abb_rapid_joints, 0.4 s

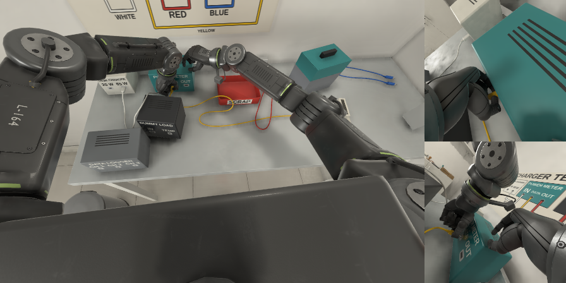R joints 55 21 -59 66 110 -29 -60, 646 22 116, 30 53 -79, 38 69 61, 4, tips 12 28 103, 13 53 105, 6 37 62, -8 34 56, -18 33 50. L joints 91 10 -125 60 92 -67 144, 618 96 30, 13 -38 -92, -6 -93 37, 0, tips 10 -30 89, 16 -47 92, 5 -37 52, -9 -36 47, -18 -35 43. Torso joints 731. Base. Head -7 64. Camera 108 -7 560, 43 -5 -90, -12 -99 0
T_ROB_R: MoveAbsJ [54.5,20.9,-59.0,66.3,109.5,-28.8,-59.7], vmax, fine, tool0;
T_ROB_R: g_MoveTo 4.0;
T_ROB_R: Set_thumb [11.6,28.4,103.0];
T_ROB_R: Set_index [12.8,52.9,105.1];
T_ROB_R: Set_middle [5.7,37.0,62.0];
T_ROB_R: Set_ring [-8.3,33.8,55.7];
T_ROB_R: Set_little [-18.2,32.8,50.5];
T_ROB_L: MoveAbsJ [90.6,9.5,-124.7,60.1,91.9,-66.8,143.9], vmax, fine, tool0;
T_ROB_L: g_MoveTo 0.0;
T_ROB_L: Set_thumb [10.2,-29.9,88.9];
T_ROB_L: Set_index [15.5,-46.7,91.7];
T_ROB_L: Set_middle [5.4,-37.4,52.4];
T_ROB_L: Set_ring [-8.6,-36.3,47.1];
T_ROB_L: Set_little [-18.2,-35.4,42.5];
Set_torso [731.5];
Set_base [0.0,0.0,0.0];
Set_head [-6.9,64.2];

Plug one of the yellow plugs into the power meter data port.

T_ROB_R: MoveAbsJ [53.8,20.0,-58.5,64.6,110.1,-29.5,-61.5], vmax, fine, tool0;
T_ROB_R: g_MoveTo 37.2;
T_ROB_R: Set_thumb [16.5,-4.5,104.1];
T_ROB_R: Set_index [12.6,53.3,105.2];
T_ROB_R: Set_ring [-8.3,33.8,55.6];
T_ROB_R: Set_little [-18.1,32.8,50.6];
T_ROB_L: MoveAbsJ [89.6,8.3,-124.1,56.2,92.2,-66.7,141.3], vmax, fine, tool0;
T_ROB_L: Set_thumb [17.6,-49.4,76.8];
T_ROB_L: Set_index [20.2,-26.7,76.1];
T_ROB_L: Set_middle [5.4,-37.4,52.3];
T_ROB_L: Set_ring [-8.7,-36.2,46.2];
T_ROB_L: Set_little [-18.7,-35.4,42.2];
Set_base [0.1,0.1,0.0];
